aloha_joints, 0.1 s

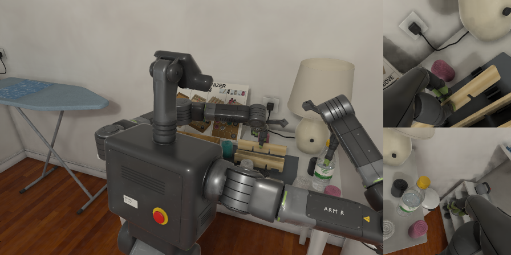R joints 65 81 -23 125 69 -106 61, 410 -415 233, 0 0 -100, 86 -50 0, 96, tips 15 -12 123, 21 106 124, 4 106 125, -13 107 122, -28 104 102. L joints 97 -5 -88 69 50 -86 84, 592 -114 86, 1 0 -100, -99 -15 -1, 0, tips 16 -39 124, 22 -53 125, 7 -52 125, -10 -42 56, -22 -42 51. Torso joints 181. Camera -417 -391 738, 74 47 -48, 52 -85 -4
[1.692, -0.091, -1.543, 1.202, 0.870, -1.499, 1.461, 0.00, 0.016, -0.039, 0.124, 0.022, -0.053, 0.125, 0.007, -0.052, 0.125, -0.010, -0.042, 0.056, -0.022, -0.042, 0.051, 1.141, 1.418, -0.400, 2.189, 1.211, -1.844, 1.064, 1.00, 0.015, -0.012, 0.123, 0.021, 0.106, 0.124, 0.004, 0.106, 0.125, -0.013, 0.107, 0.122, -0.028, 0.104, 0.102, 0.181]

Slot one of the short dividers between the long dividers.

[1.719, -0.086, -1.516, 1.210, 0.888, -1.527, 1.443, 0.00, 0.019, -0.070, 0.108, 0.020, -0.039, 0.118, 0.005, -0.036, 0.116, -0.010, -0.043, 0.056, -0.021, -0.042, 0.051, 1.141, 1.418, -0.400, 2.189, 1.211, -1.844, 1.064, 1.00, 0.015, -0.012, 0.123, 0.021, 0.106, 0.124, 0.004, 0.106, 0.125, -0.013, 0.107, 0.122, -0.028, 0.104, 0.102, 0.181]
